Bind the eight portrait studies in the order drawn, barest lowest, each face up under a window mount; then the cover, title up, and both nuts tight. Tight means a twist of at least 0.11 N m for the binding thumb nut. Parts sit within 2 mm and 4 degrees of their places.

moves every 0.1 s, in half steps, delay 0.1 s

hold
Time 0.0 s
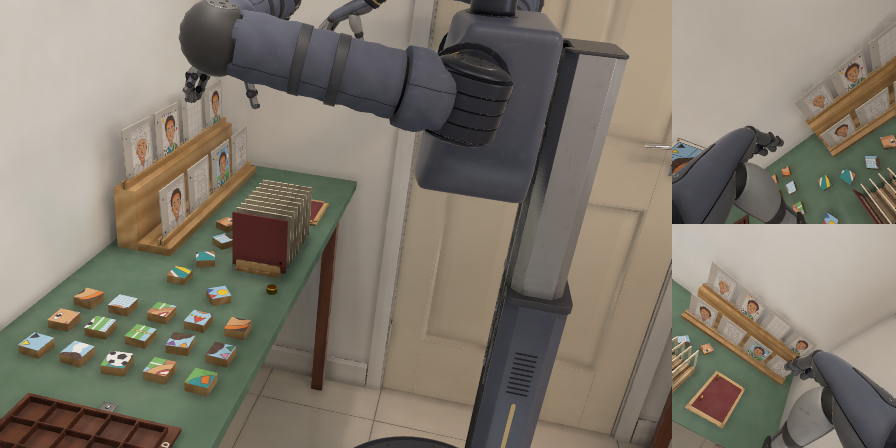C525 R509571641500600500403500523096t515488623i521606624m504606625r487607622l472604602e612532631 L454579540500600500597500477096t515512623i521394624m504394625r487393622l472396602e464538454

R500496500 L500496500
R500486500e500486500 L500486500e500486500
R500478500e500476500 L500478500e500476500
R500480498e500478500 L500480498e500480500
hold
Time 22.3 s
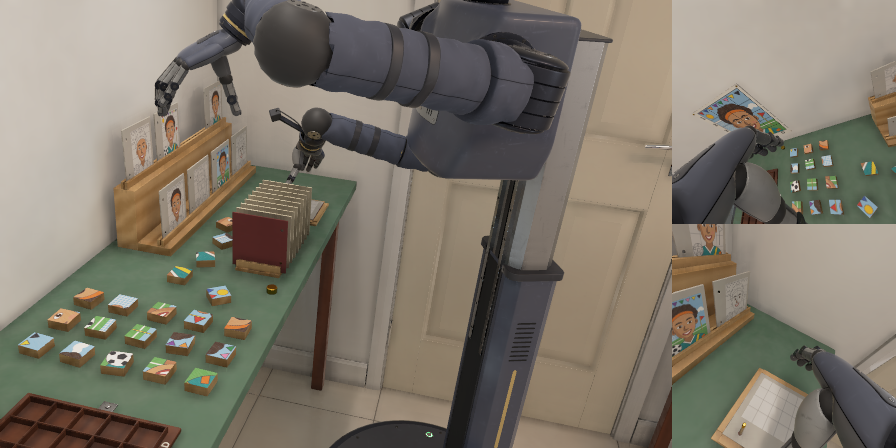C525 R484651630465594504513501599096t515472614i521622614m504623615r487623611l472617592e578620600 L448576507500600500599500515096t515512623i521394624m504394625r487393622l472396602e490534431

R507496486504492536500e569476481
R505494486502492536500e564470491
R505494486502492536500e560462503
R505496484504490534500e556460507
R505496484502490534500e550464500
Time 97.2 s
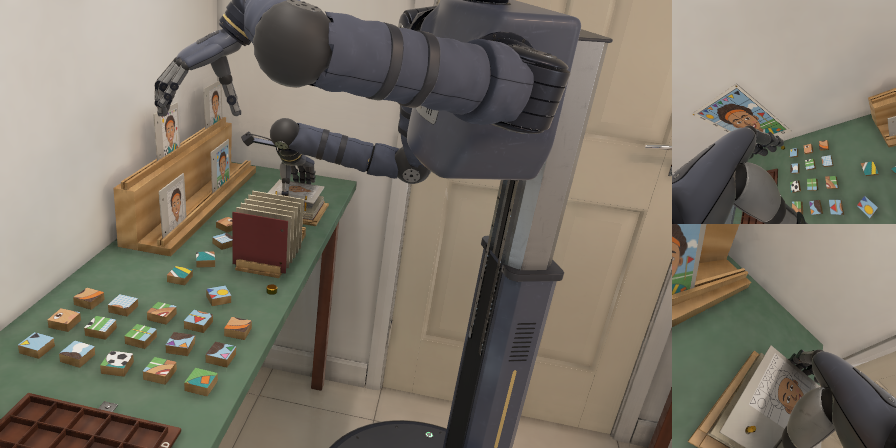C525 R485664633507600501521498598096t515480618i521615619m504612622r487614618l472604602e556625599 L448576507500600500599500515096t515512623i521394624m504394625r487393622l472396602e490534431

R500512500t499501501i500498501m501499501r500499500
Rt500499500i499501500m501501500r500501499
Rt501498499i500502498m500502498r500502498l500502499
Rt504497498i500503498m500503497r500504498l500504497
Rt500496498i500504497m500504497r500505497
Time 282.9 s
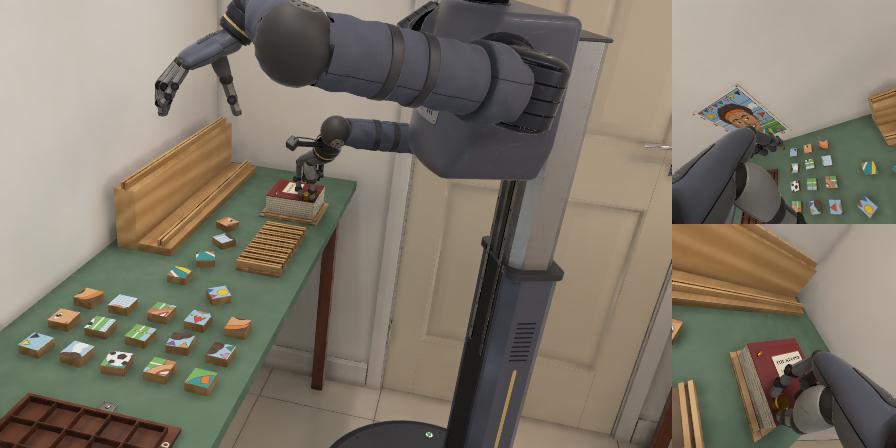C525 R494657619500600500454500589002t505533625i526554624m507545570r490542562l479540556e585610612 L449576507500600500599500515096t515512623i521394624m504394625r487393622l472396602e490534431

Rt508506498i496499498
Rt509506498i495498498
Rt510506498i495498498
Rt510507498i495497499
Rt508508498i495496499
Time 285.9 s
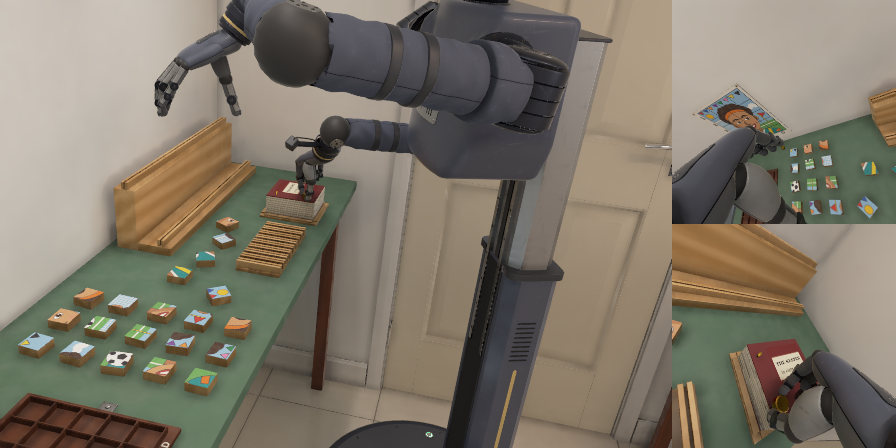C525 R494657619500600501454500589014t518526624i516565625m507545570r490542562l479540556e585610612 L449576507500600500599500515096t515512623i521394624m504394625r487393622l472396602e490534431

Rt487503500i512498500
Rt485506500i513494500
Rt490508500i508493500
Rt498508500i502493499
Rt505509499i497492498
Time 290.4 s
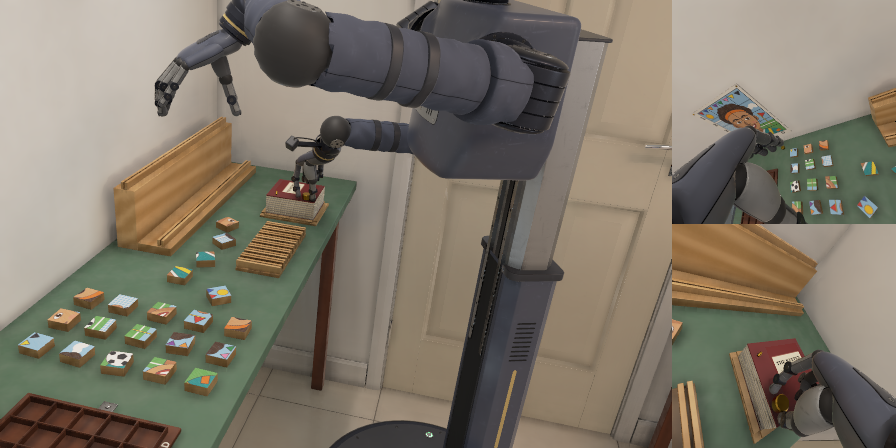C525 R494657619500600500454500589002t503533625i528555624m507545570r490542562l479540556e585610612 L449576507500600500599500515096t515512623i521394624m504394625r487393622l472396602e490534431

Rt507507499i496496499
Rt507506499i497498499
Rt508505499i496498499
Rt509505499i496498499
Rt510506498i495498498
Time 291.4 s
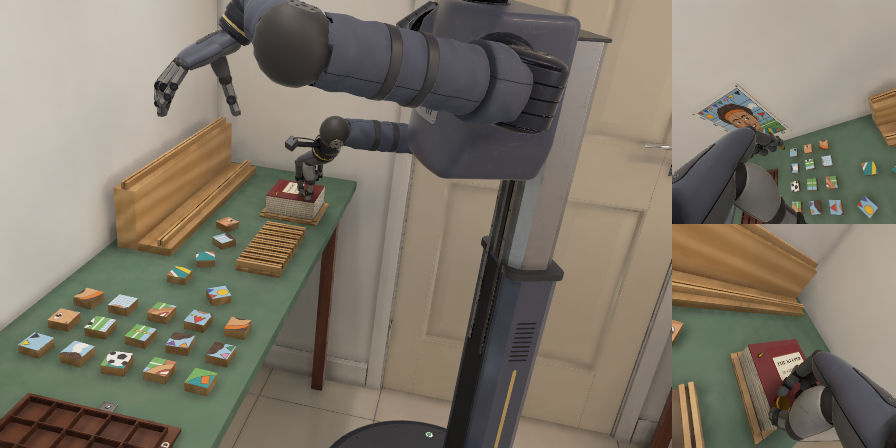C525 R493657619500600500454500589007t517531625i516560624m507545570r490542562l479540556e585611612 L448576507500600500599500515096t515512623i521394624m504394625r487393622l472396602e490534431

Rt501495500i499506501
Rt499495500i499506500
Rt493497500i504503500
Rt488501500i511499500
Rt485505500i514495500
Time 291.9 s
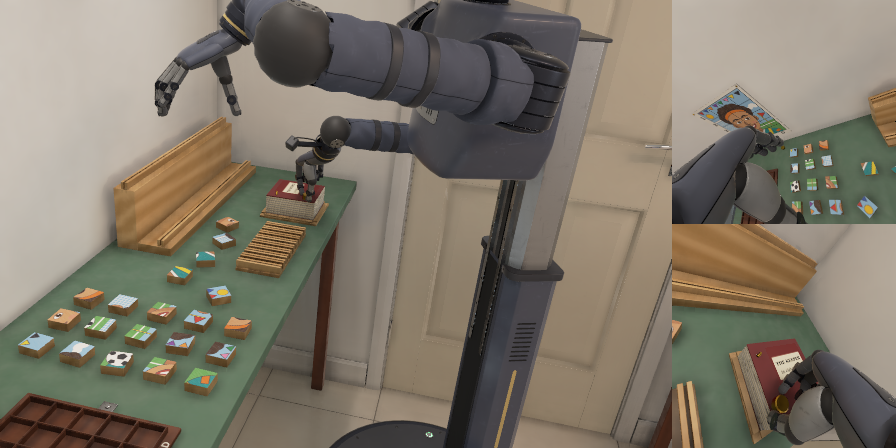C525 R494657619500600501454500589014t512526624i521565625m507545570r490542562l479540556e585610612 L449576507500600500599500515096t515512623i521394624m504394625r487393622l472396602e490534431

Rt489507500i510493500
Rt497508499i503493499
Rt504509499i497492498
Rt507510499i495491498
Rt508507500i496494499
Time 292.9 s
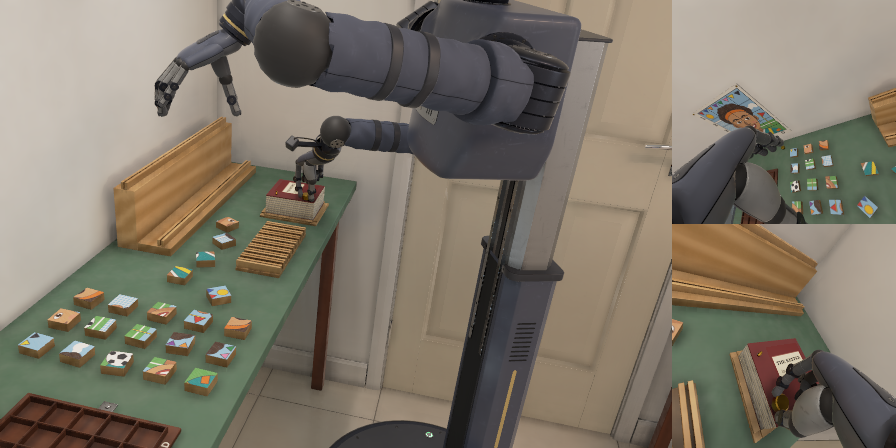C525 R493657618500600500454500589005t508531625i523557624m507545570r490542562l479540556e585611612 L448576507500600500599500515096t515512623i521394624m504394625r487393622l472396602e490534431

Rt509507498i494497499
Rt508508498i495496499
Rt506508498
Rt502499499i498502500
Rt501496500i499505500
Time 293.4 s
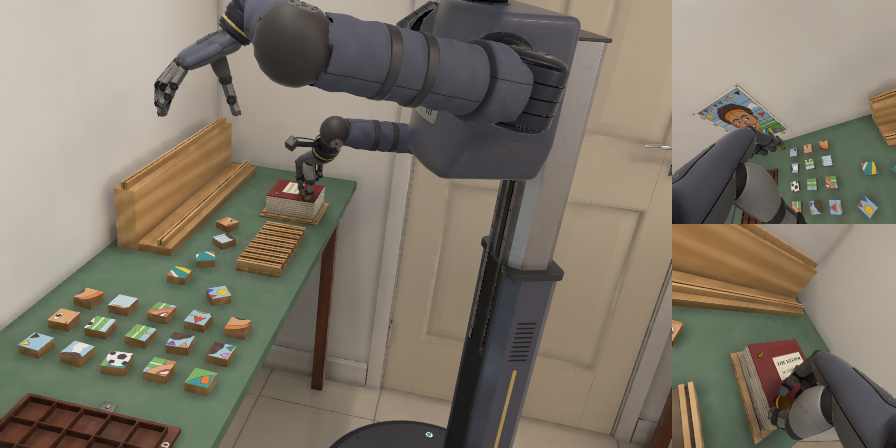C525 R493657619500600500454500589008t518530625i516560625m507545570r490542562l479540556e585611612 L448576507500600500599500515096t515512623i521394624m504394625r487393622l472396602e490534431

Rt500495500i499506500
Rt496496500i502504500
Rt490500500i508500500
Rt486504500i513496500
Rt487507500i513494500
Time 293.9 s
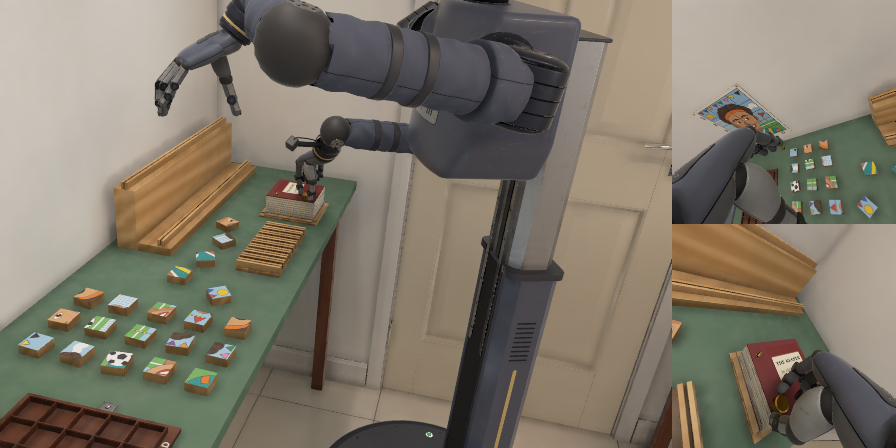C525 R494657619500600501454500589013t508527625i523564625m507545570r490542562l479540556e585610612 L448576507500600500599500515096t515512623i521394624m504394625r487393622l472396602e490534431

Rt494507500i507493500
Rt501508500i499492499
Rt506510499i495491498
Rt508508499i495493498
hold
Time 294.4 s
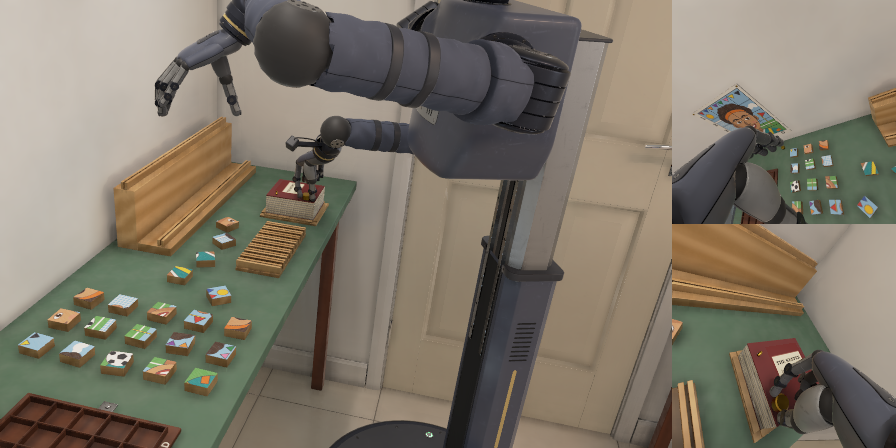C525 R494657619500600500454500589002t504533625i527554624m507545570r490542562l479540556e585610611 L449576507500600500599500515096t515512623i521394624m504394625r487393622l472396602e490534431

Rt507506499i497498499
Rt508506499i496498499
Rt509506498i495498498
Rt510506498i495498498
Rt510507498i495497498
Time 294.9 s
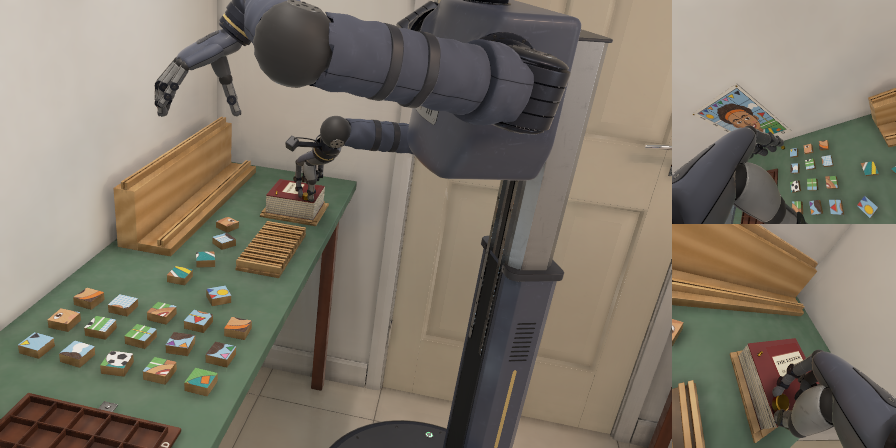C525 R493657618500600500454500589006t510530625i522557624m507545570r490542562l479540556e585611611 L448576507500600500599500515096t515512623i521394624m504394625r487393622l472396602e490534431

R500500502t509507498i495496499
Rt507508498
Rt503500499i497502500
Rt501497500i498504500
Rt500495500i498506500
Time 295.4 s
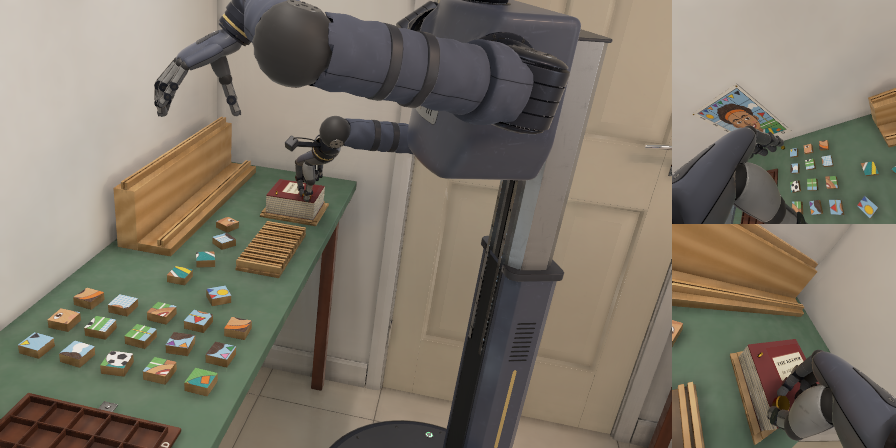C525 R493657619500600501454500589009t518529625i516561625m507545570r490542562l479540556e585611612 L448576507500600500599500515096t515512623i521394624m504394625r487393622l472396602e490534431

Rt498496500i500505500
Rt492498500i506502500
Rt487502500i512498500
Rt485506500i513494500
Rt491507500i509493500
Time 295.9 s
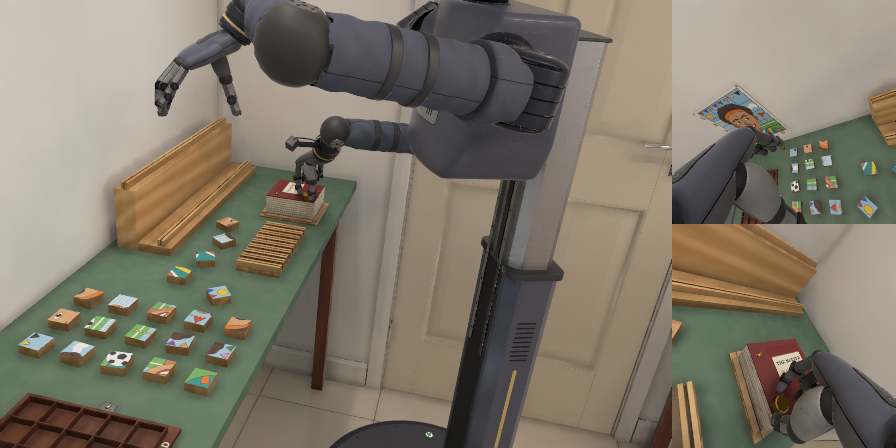C525 R493657619500600500454500589011t505528625i527563625m507545570r490542562l479540556e585611612 L448576507500600500599500515096t515512623i521394624m504394625r487393622l472396602e490534431

Rt498508499i502492499
Rt505509499i497492498
Rt507510499i495492498
Rt507507500i496495499
Rt507506499i497497499
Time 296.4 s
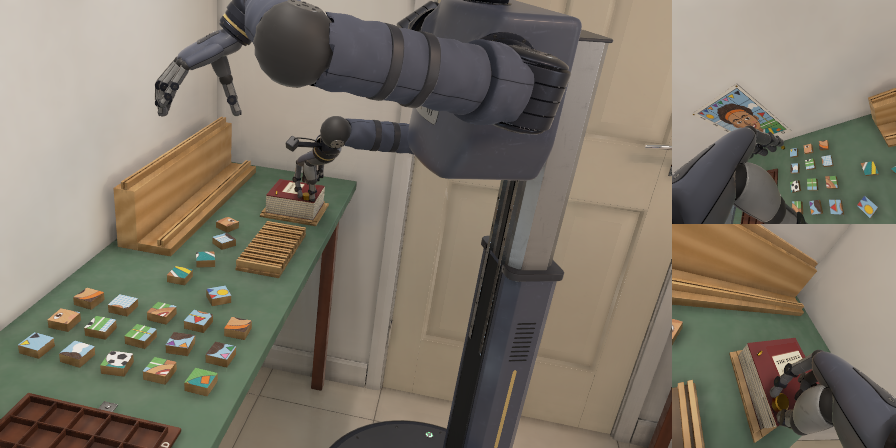C525 R494657619500600500454500589002t504533625i527554624m507545570r490542562l479540556e585611611 L449576507500600500599500515096t515512623i521394624m504394625r487393622l472396602e490534431

Rt507506499i496498499
Rt509506498i496498498
Rt510506498i495498498
Rt510507498i494498498
Rt509507498
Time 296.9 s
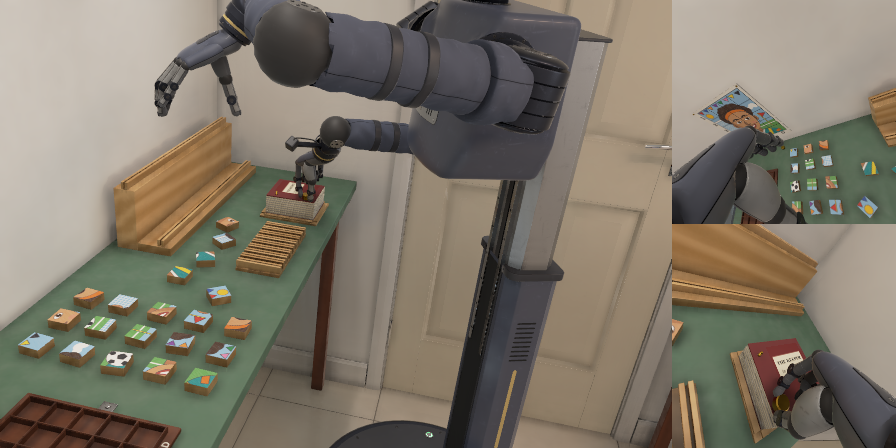C525 R493657619500600500454500589006t511530625i521558624m507545570r490542562l479540556e585611612 L448576507500600500599500515096t515512623i521394624m504394625r487393622l472396602e490534431

Rt508508498i496495499
hold
Rt502499499i498503500
Rt501495500i499506500
Rt500495500i499506500
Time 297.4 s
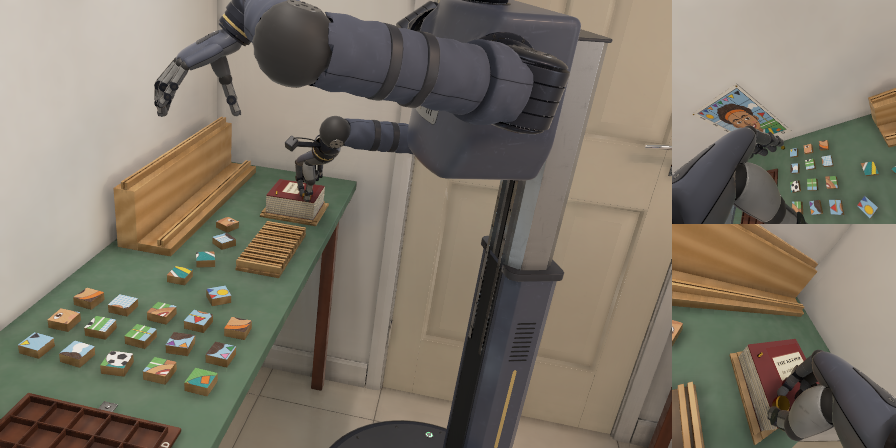C525 R493657619500600501454500589010t518529624i516562625m507545570r490542562l479540556e585611612 L448576507500600500599500515096t515512623i521394624m504394625r487393622l472396602e490534431

Rt495497500i503504500
Rt488500500i509499500
Rt485505500i513495500
Rt488507500i512493500
Rt496508499i505493499
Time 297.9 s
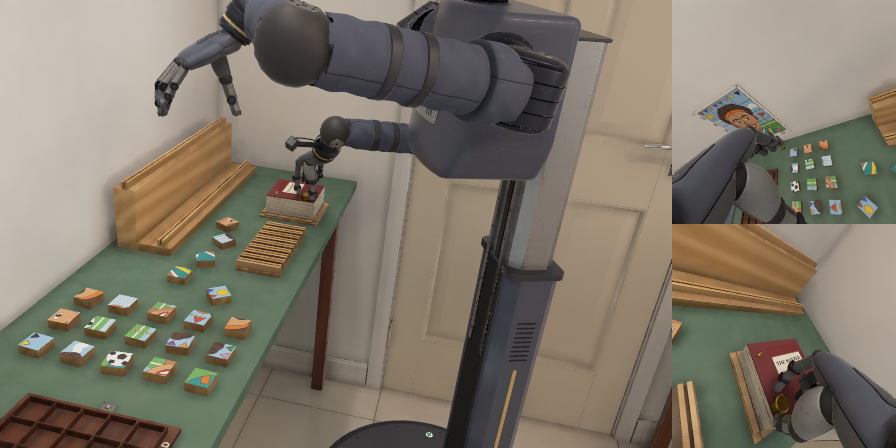C525 R493657619500600500454500589009t503529625i529561625m507545570r490542562l479540556e585611612 L448576507500600500599500515096t515512623i521394624m504394625r487393622l472396602e490534431

Rt502508499i498492498
Rt506510499i494491498
Rt507507500i495494499
Rt507507499
Rt507506499i497498499
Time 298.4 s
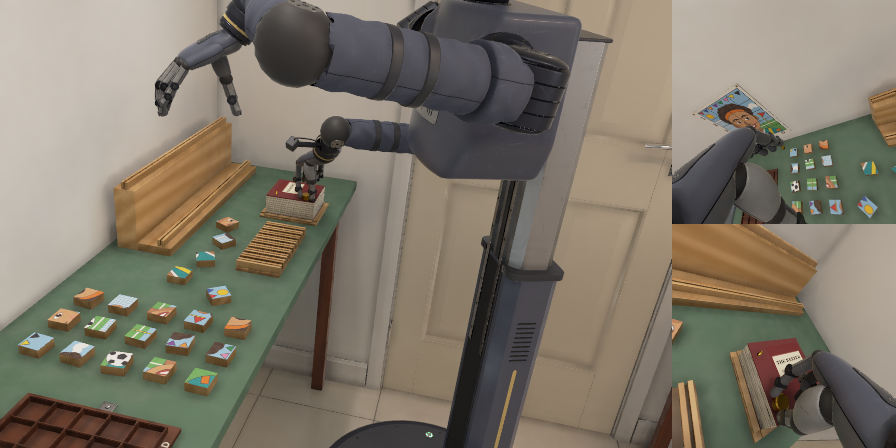C525 R494657619500600500454500589002t504533625i526554624m507545570r490542562l479540556e585611611 L449576507500600500599500515096t515512623i521394624m504394625r487393622l472396602e490534431

Rt508506498i496498498
Rt509506498i495498498
Rt510506498i495498498
Rt510507498i495497498
Rt508508498i495496498
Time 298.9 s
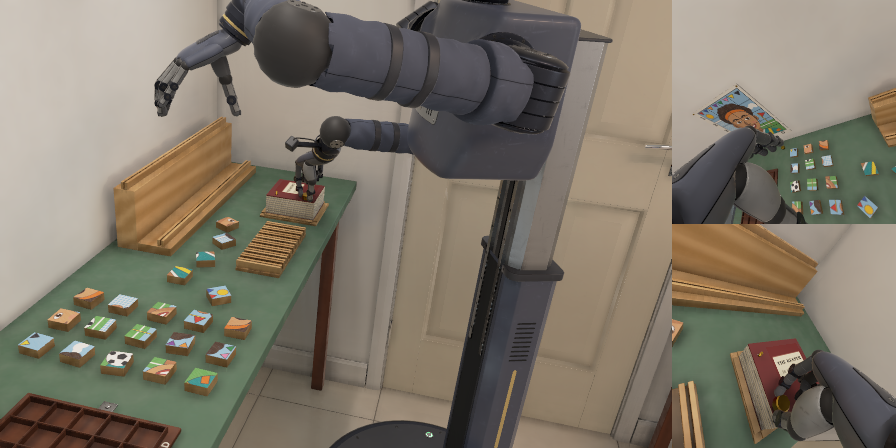C525 R493657619500600500454500589007t513530625i520559624m507545570r490542562l479540556e585611611 L448576507500600500599500515096t515512623i521394624m504394625r487393622l472396602e490534431

Rt507508498
Rt503500500i498502501
Rt501497500i499505501
Rt500495500i499506501
Rt497496500i502504500
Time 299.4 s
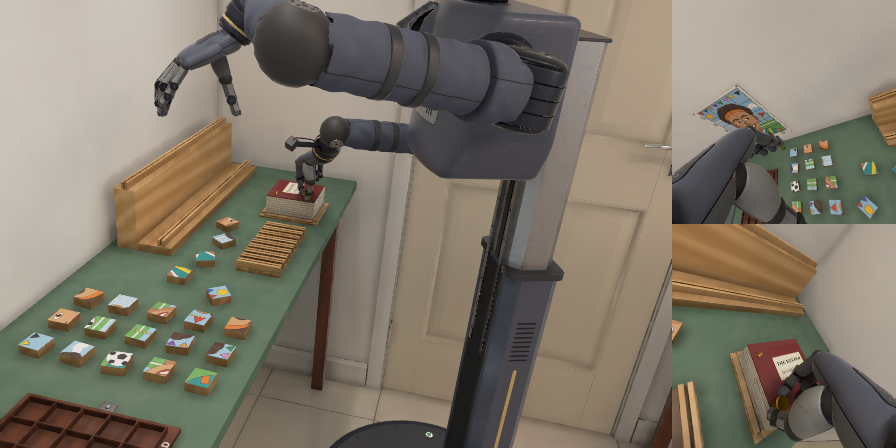C525 R493657619500600501454500589012t518528625i515564625m507545570r490542562l479540556e585611612 L448576507500600500599500515096t515512623i521394624m504394625r487393622l472396602e490534431

Rt491499500i507501500
Rt486503500i512497500
Rt486506500i513494500
Rt492507499i508493499
Rt500508499i501493498
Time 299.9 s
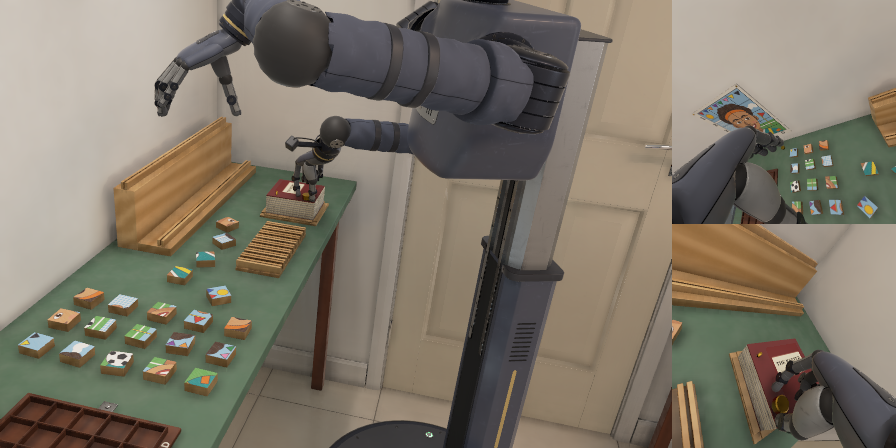C525 R493657619500600500454500589007t502530625i530560625m507545570r490542562l479540556e585611612 L448576507500600500599500515096t515512623i521394624m504394625r487393622l472396602e490534431

Rt505510499i495492498
Rt507510499i495492498
Rt507507499i496496499
Rt507506499
Rt507506499i496498499
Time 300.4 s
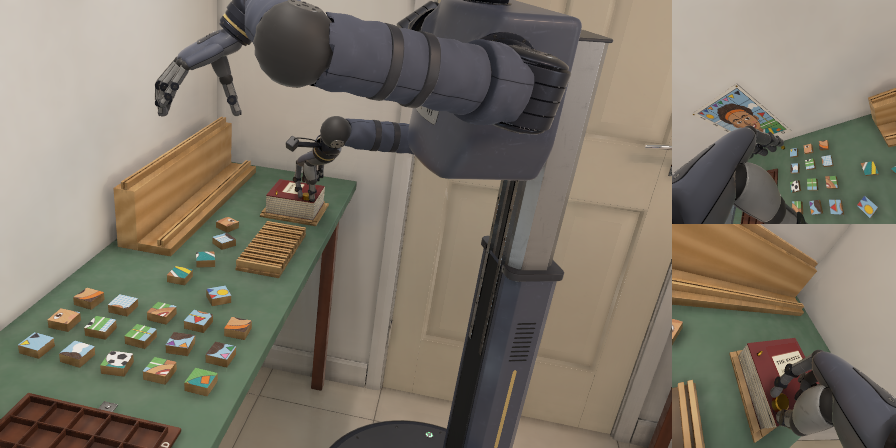C525 R494657619500600500454500589003t505532625i526554624m507545570r490542562l479540556e585611611 L449576507500600500599500515096t515512623i521394624m504394625r487393622l472396602e490534431

Rt509506499i496498499
Rt510506498i495498498
Rt510507498i495498498
Rt509508497i495497498
Rt507508498i496496499
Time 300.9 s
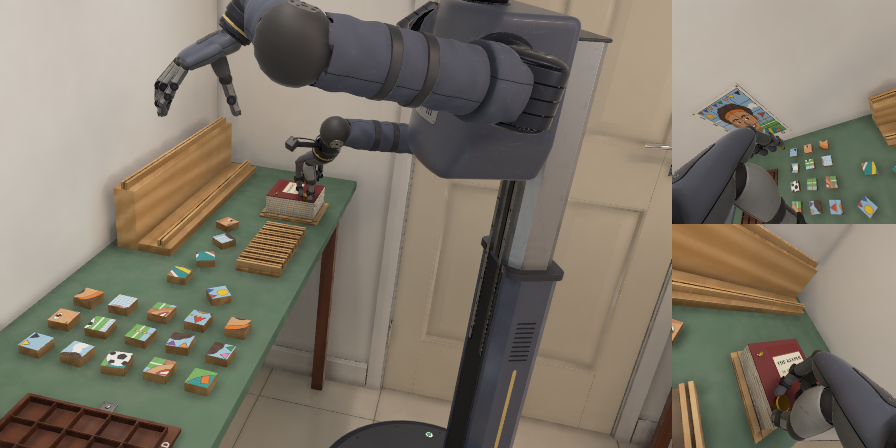C525 R493657619500600500454500589007t514530625i519559624m507545570r490542562l479540556e585611612 L448576507500600500599500515096t515512623i521394624m504394625r487393622l472396602e490534431

Rt506508498
Rt502498500i498503501
Rt500495500i498506500
Rt498495500i499506500
Rt494497500i505503500
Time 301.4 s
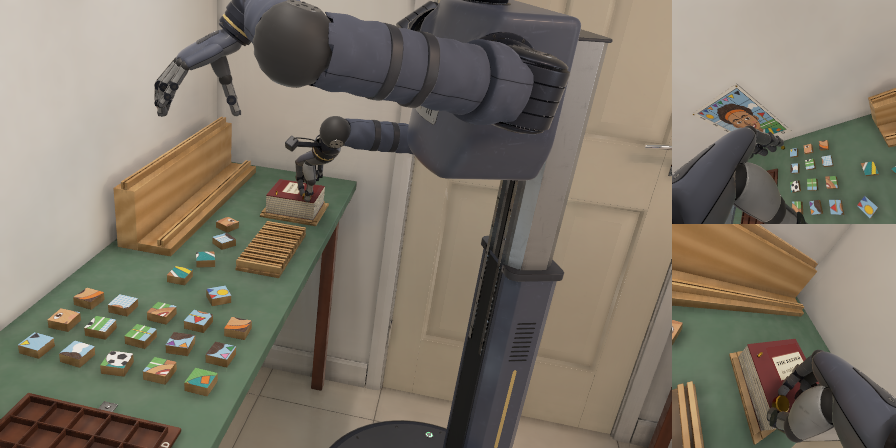C525 R493657619500600501454500589013t518527625i515565625m507545570r490542562l479540556e585611612 L448576507500600500599500515096t515512623i521394624m504394625r487393622l472396602e490534431

Rt488501500i511499500
Rt485505500i513495500
Rt489507500i510493500
Rt496508499i503493499
Rt504509499i498492498
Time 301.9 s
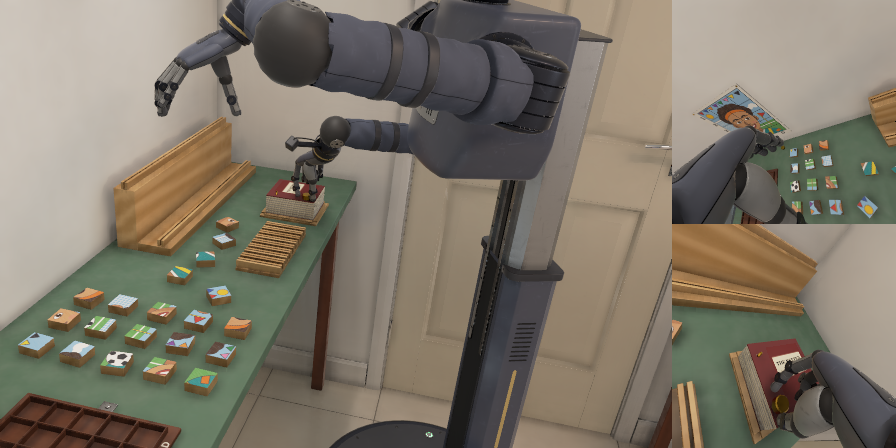C525 R493657619500600500454500589006t502531625i530559625m507545570r490542562l479540556e585611612 L448576507500600500599500515096t515512623i521394624m504394625r487393622l472396602e490534431

R500500500t507510499i495491498
Rt508507500i496494499
Ri497497499
Rt507506499i496498499
Rt509506498i496498498
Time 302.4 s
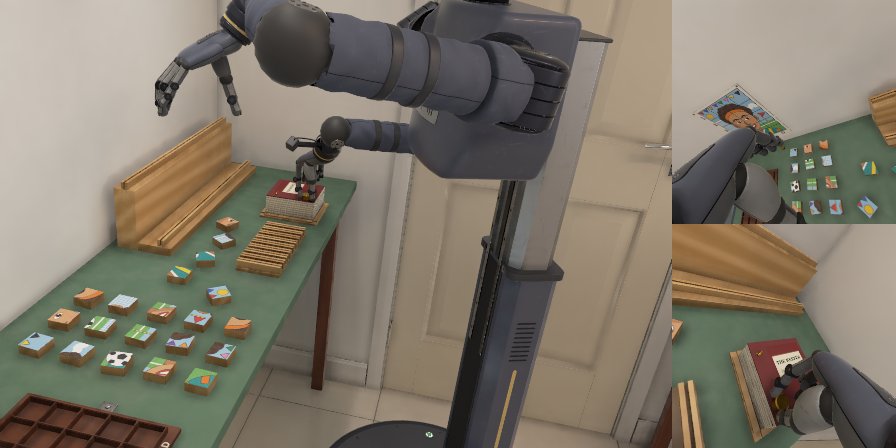C525 R494657619500600500454500589003t505532625i526555624m507545570r490542562l479540556e585611611 L449576507500600500599500515096t515512623i521394624m504394625r487393622l472396602e490534431

Rt510506498i495498498
Rt510506498i495498498
Rt509507498i495497499
Rt508508498i495496499
Rt506508498
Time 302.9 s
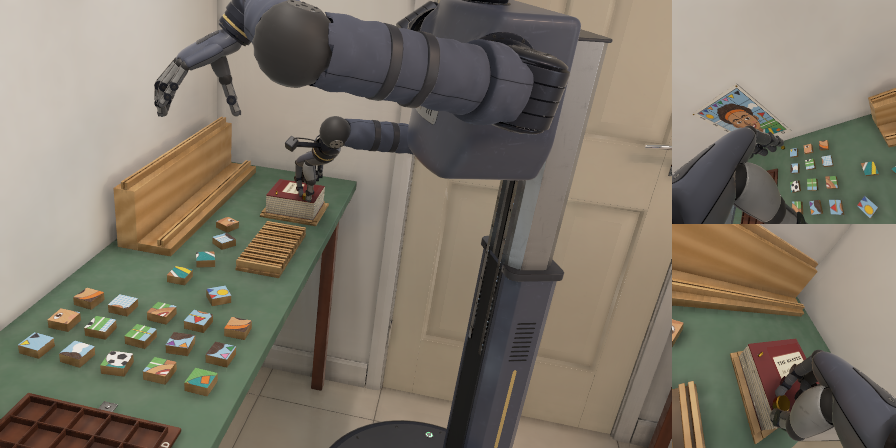C525 R493657619500600500454500589007t516530625i518559625m507545570r490542562l479540556e585611612 L448576507500600500599500515096t515512623i521394624m504394625r487393622l472396602e490534431

Rt502507498i499495498
Rt500501499i499500499
Rt500496500i499505500
Rt500495500i499506500
hold
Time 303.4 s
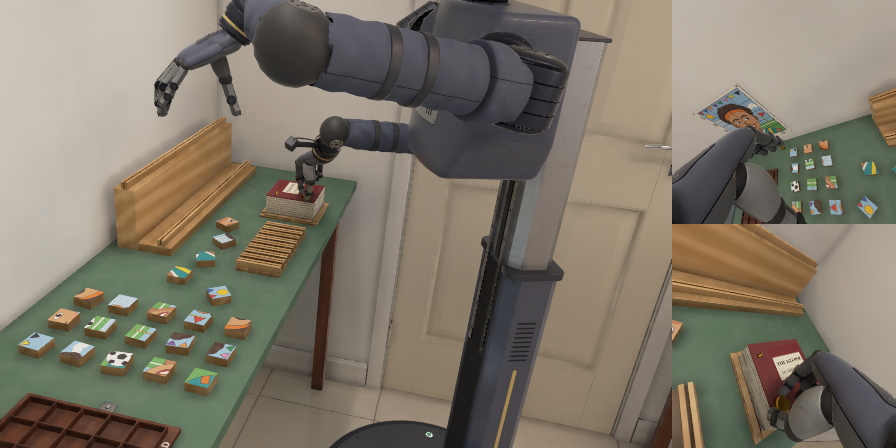C525 R493657619500600501454500589012t518528625i515563624m507545570r490542562l479540556e585611612 L448576507500600500599500515096t515512623i521394624m504394625r487393622l472396602e490534431

Rt499498500
Rt499499500
Ri501501500
Rt499500500i500501500m500500501
Rt498501500i500502501m499499504r500499503l500500502
Rr500498504l500499503
Rt499505500i500499501l500499503
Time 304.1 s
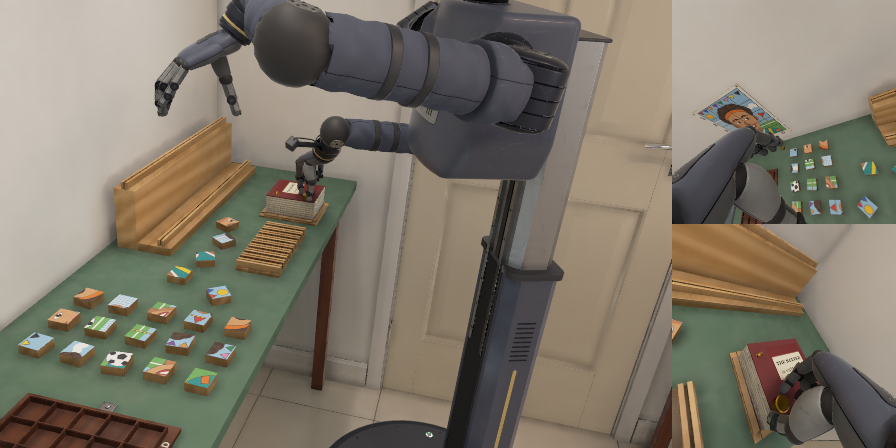C525 R493657619500600500454500589015t516526625i515568625m506544573r490541565l479540558e585611612 L449576507500600500599500515096t515512623i521394624m504394625r487393622l472396602e490534431

Rt500506500i500496500m500500501
Rt500505500i500495500
Rt499500500i500495500
Ri500495500
Ri500494500
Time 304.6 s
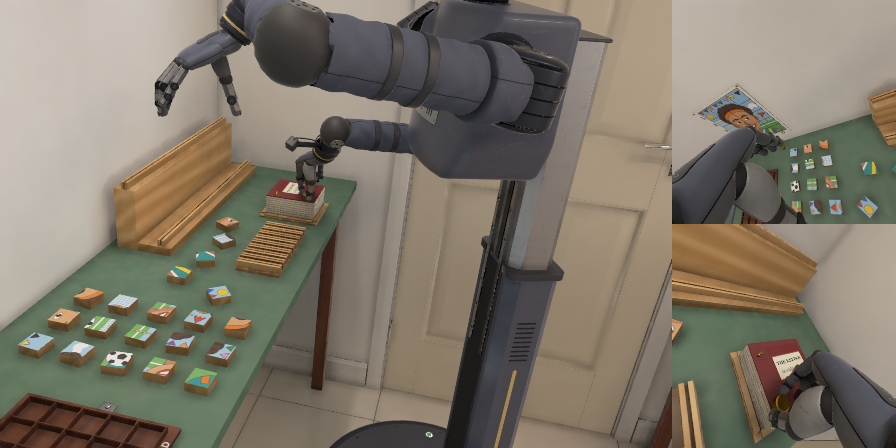C525 R493657619500600500454500589010t515528625i515561626m506544574r490540566l479539560e585611611 L448576507500600500599500515096t515512623i521394624m504394625r487393622l472396602e490534431

Rt500504499i500498499
Rt501509498i501495498m500500499r500500499l500500499
Rm500500497r500500497l500500497
Rt500508498
Rm500500497r500500497l501500497
Ri500495499m500500497r500500497l501501498
Rm500500497l501501498
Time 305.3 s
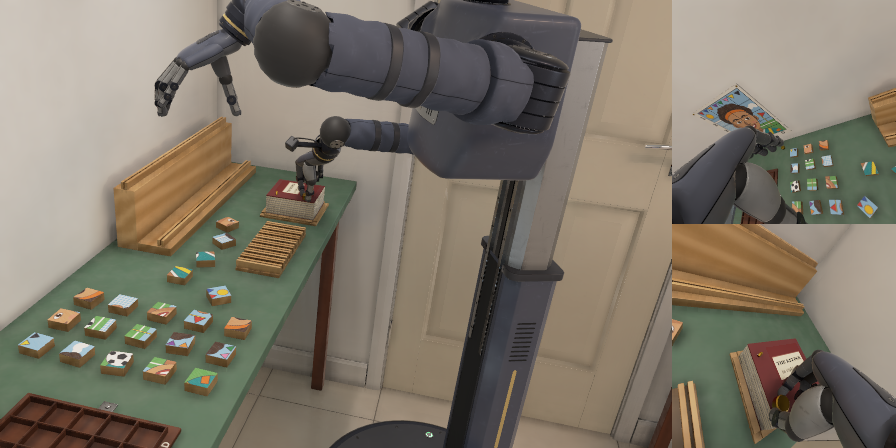C525 R493657619500600500454500589008t515530624i516561625m506544570r490540562l479539556e585611611 L448576507500600500599500515096t515512623i521394624m504394625r487393622l472396602e490534431

hold
Ri501494498m500500498r500501498l500501499
hold
hold
Rm500500499r499501499l500500499
hold
Rm500500499
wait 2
Rt500503499i500498499m500500502r500500501l500500501
Rt500496500i500504500m500500503r500500502l500500502
Rt498496500i501505500m500500503r500500503
Rt494498500i506503500m500500503l501499502
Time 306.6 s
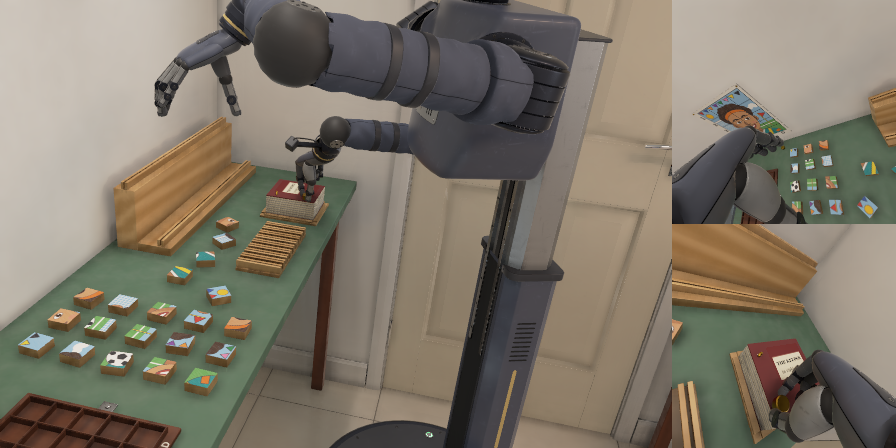C525 R493657619500600500454500589011t515527624i516563625m506544569r490541560l478541555e585611612 L448576507500600500599500515096t515512623i521394624m504394625r487393622l472396602e490534431

Rt489502500i511498500r500499502l501499502
Rt487506500i512494500m500500502r500499502
Rt491507500i508493500l500500501
Rt498507500i502493500m500500501r500500502l500500501
Rt505509500i497492499m500500501
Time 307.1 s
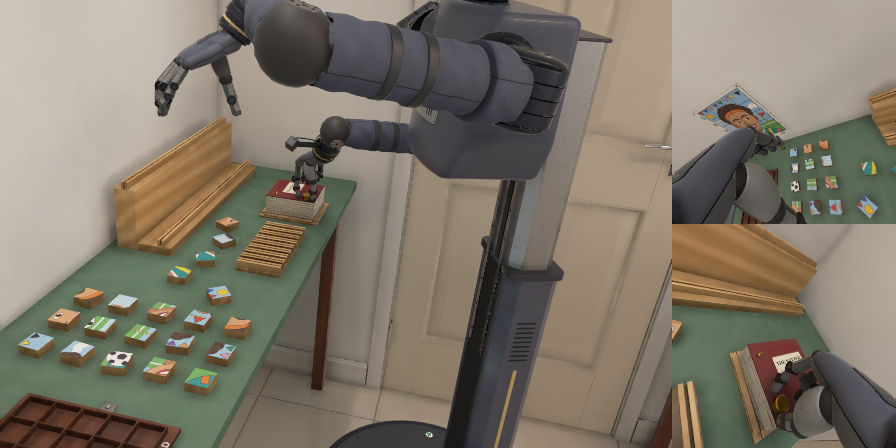C525 R493657619500600500454500589006t501531625i530559625m506544572r490540563l478540557e585611612 L448576507500600500599500515096t515512623i521394624m504394625r487393622l472396602e490534431

Rt507510499i495491498
Rt508507499i496495498m500500501
Ri497497499l500500501
Rt507506499i496498499
Rt509506499r500500501
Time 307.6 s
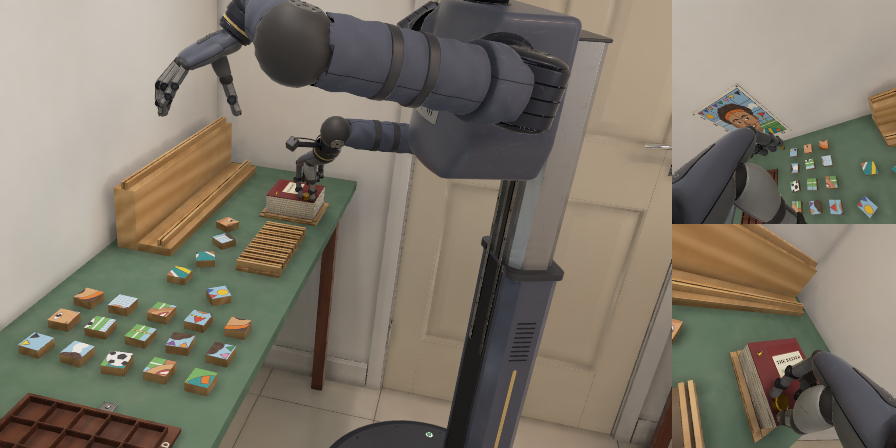C525 R494657619500600500454500589002t504532625i526554625m506544573r490540565l478540558e585611611 L449576507500600500599500515096t515512623i521394624m504394625r487393622l472396602e490534431

Rt510506498i495498498
Rt511506498i495498498m500500501l501500500
Rt509507498i494497498
Rt508508498
hold
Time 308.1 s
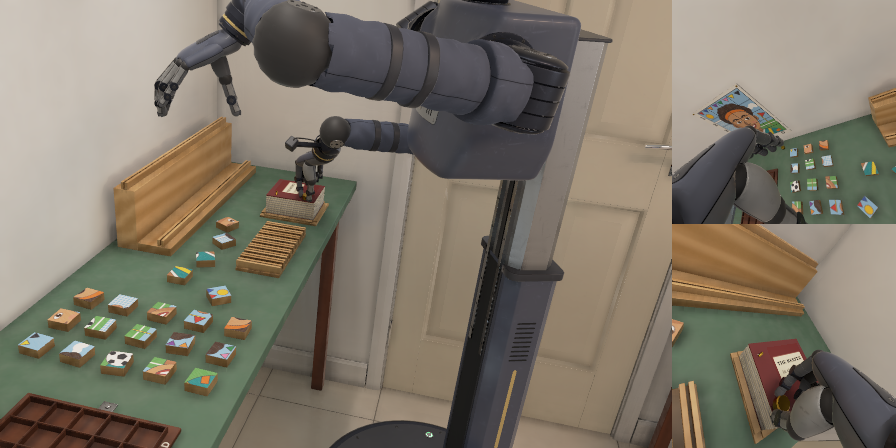C525 R493657619500600500454500589007t514530625i518559625m506544574r490540565l479540559e585611612 L448576507500600500599500515096t515512623i521394624m504394625r487393622l472396602e490534431

Rt502499499i498502500
Rt500495500i498505500
Ri499506500
R502500500t496497500i503504500
Rt490500500i509500500
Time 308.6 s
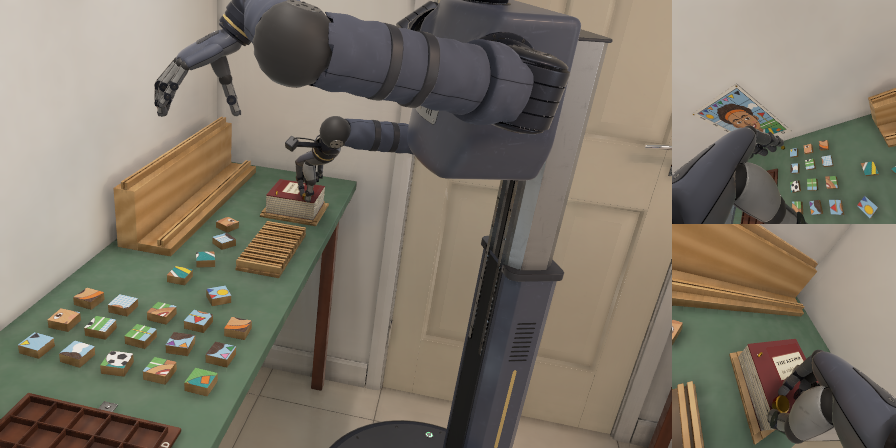C525 R493657619500600501454500589013t516526625i515564625m506544574r490540565l479540559e585611612 L449576507500600500599500515096t515512623i521394624m504394625r487393622l472396602e490534431

Rt486504500i513496500
Rt487507500i512493500
Rt494508500i505493500
Rt501509500i498492499
Rt507509499i495491498
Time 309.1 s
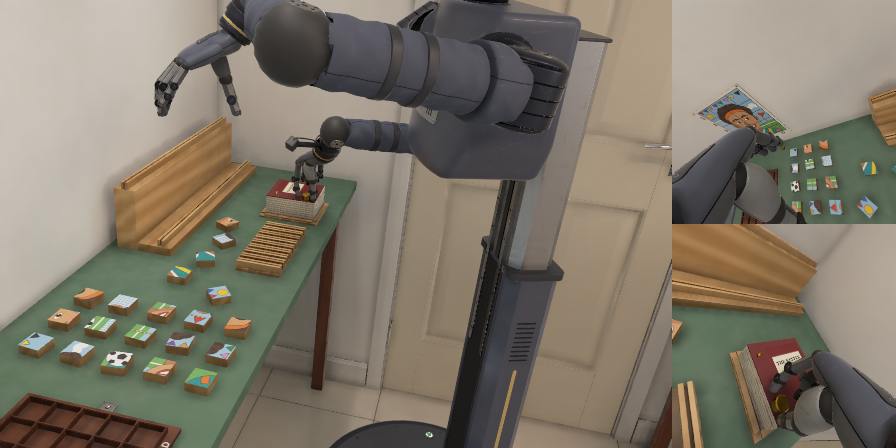C525 R494657619500600500454500589004t501532625i530558625m506544574r490540566l479540559e585611612 L449576507500600500599500515096t515512623i521394624m504394625r487393622l472396602e490534431

Rt508507499i495494498
Rt508506499
Rt508505499i497497499
Rt509505499i496498498
Rt510505499i495498498
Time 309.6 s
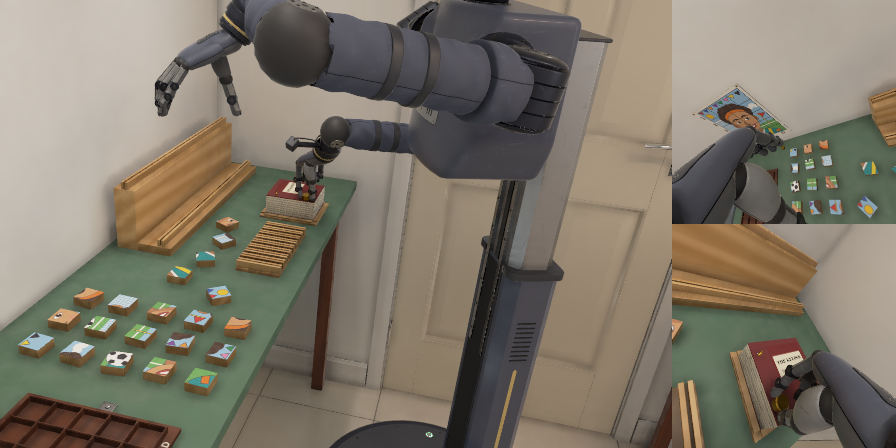C525 R494657619500600500454500589002t503533625i525554625m506544574r490540566l479540559e585611611 L449576507500600500599500515096t515512623i521394624m504394625r487393622l472396602e490534431

Rt511506498i495498498
Rt510506498i495497499
Rt510507498i495496499
Rt509508498
Rt502499500i497504501
